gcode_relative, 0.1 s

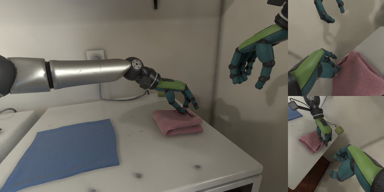R 723 -84 157, 0 1 -100, 56 83 1, 42, tips 15 18 124, 21 76 125, 4 75 125, -13 76 122, -27 78 109. L 731 90 38, 23 -22 -95, -61 73 -31, 10, tips 19 -47 122, 21 -93 127, 4 -51 127, -12 -69 122, -28 -90 109. Camera 254 -90 269, 77 55 -33, 56 -82 -6

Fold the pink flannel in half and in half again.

T1 G91 G1 X0.0 Y0.0 Z0.0 A0.0 B0.0 C0.0 S42.3
T2 G91 G1 X0.0 Y0.0 Z0.0 A0.0 B0.0 C0.0 S9.0
T2 M100 (thumb) -1.0 10.0 3.0
T2 M100 (index) -0.1 2.7 -0.1
T2 M100 (middle) -1.0 -9.7 2.6
T2 M100 (ring) 0.0 -3.0 0.0
T2 M100 (little) -0.2 0.9 -0.1
